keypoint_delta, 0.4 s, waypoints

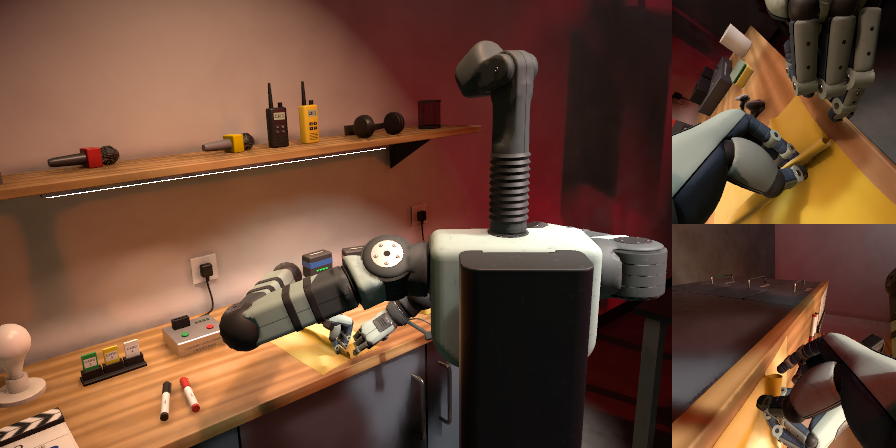R 31 622 1164, -44 75 49, -76 -1 -65, 20, tips 13 17 105, 13 62 105, 6 37 62, -8 34 55. L -18 642 1211, 1 100 2, -76 2 -65, 0, tips 12 -23 104, 17 -35 103, 3 -36 104, -10 -39 102. Camera 1514, -1 25 97, 100 6 0

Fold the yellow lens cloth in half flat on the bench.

R477512497504501503498500497t500498500i500501500m500500499r500500500 L499506500506500502499500496t501493499i500501499m500500500r500500500
